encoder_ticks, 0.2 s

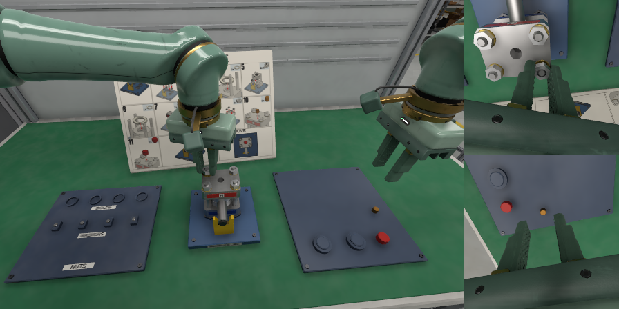R joints 126 59 -105 110 -113 111 -81, 469 -295 142, 0 0 -100, 100 8 0, 30. L joints 123 18 -108 94 -98 94 -151, 495 52 118, 0 0 -100, 23 97 0, 16. Torso joints 257. Base. Camera 185 0 431, 75 0 -67, 0 -100 0
3477,2722,851,3302,766,3316,1121,30,3450,2251,822,3119,937,3119,333,16,257,0,0,2048

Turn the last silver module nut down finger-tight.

3477,2722,850,3302,766,3316,1121,30,3451,2250,821,3116,938,3119,310,11,257,0,0,2048
